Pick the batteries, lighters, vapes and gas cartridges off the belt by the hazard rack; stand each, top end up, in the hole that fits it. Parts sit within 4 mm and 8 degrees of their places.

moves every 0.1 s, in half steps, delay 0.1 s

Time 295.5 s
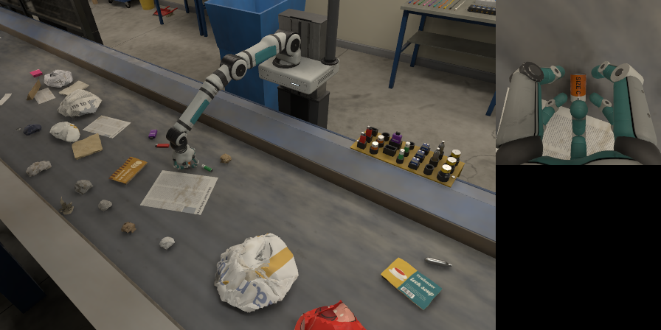C542 R403792584496595531567525431048t500453647i544486647m517523647r513483593l473492647e471687629

hold
Rm498498501l503501501
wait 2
Rm498498501l503501501
Rm498498500l503501500
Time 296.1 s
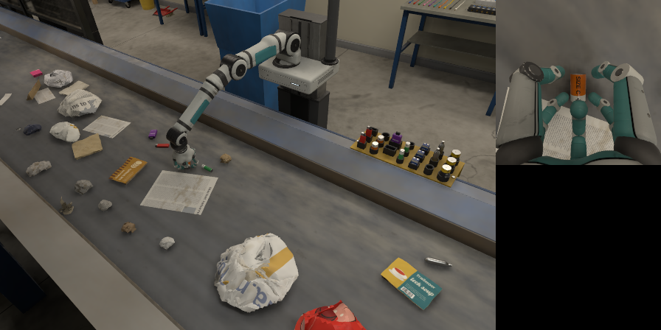C542 R403792584496595531567525431047t500453647i544486647m515521648r513483593l476492648e471687629

Rm498498500l503501500
Rm499498500l503501500
Rm499497500l503501500
Rm499497500l503501500
Rm498498500l504501499
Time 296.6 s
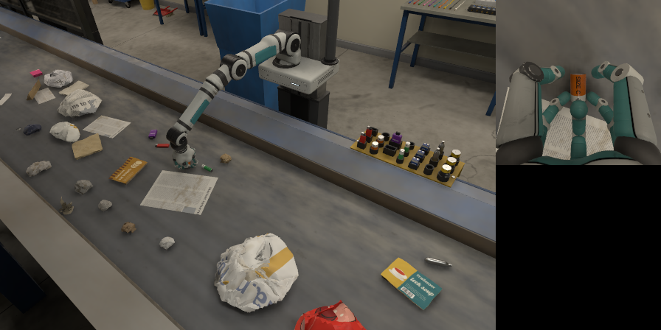C542 R403792584496595531567525431045t500453647i544486647m513518648r513483593l479494649e471687629

Rm498498500l504501499
Rl504501499
Rm498498500l504501499
Rm497498500
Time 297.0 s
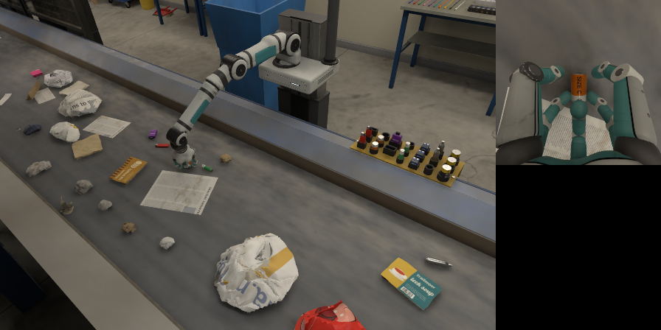C542 R403792584496595531567525431044t500453647i544486647m513517649r513483593l481494649e471687629

hold
Rm497497499
hold
hold
